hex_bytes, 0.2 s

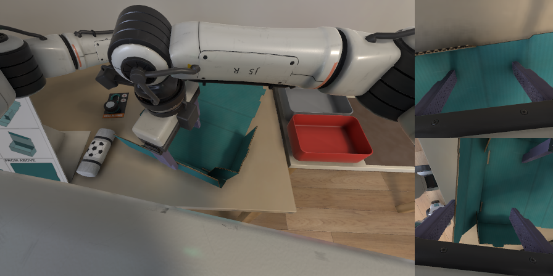R -54 375 222, 5 99 13, 42 -14 90, 104. L -83 523 446, 15 99 -7, 42 0 91, 110. Base. Head 12 58. Camera 539, 0 85 53, 100 0 0

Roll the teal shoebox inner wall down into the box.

7FB89880980A7F87FD64C7FE8007F480080080024A800800800800800
